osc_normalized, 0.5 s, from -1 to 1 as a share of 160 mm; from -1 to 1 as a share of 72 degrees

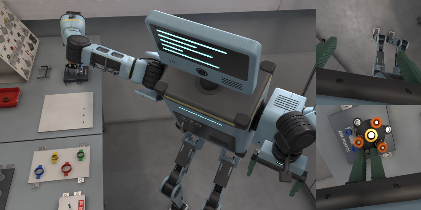R -3 -786 87, 20 3 -98, 58 -81 9, 10. L 319 292 244, 0 0 -100, 0 -100 0, 110. Base. Camera 909 260 951, -65 -38 -66, -53 85 3

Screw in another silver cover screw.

[-0.004, 0.022, -0.001, 0.132, 0.024, -0.642, 1.00, 0.000, 0.000, 0.000, 0.000, 0.000, 0.000, -1.00, 0.000, 0.000, 0.000]
